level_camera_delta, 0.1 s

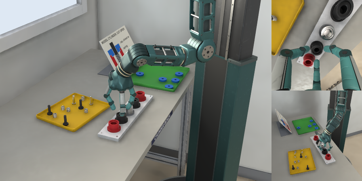R -52 688 1225, 0 100 0, 92 0 -38, 47, tips 0 -32 152, 28 16 152, -28 16 152. Base. Camera 1576, 0 45 90, 100 -1 0

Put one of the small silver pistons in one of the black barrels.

R484485516500502500479t500511500i489494500m510494500 B500500500
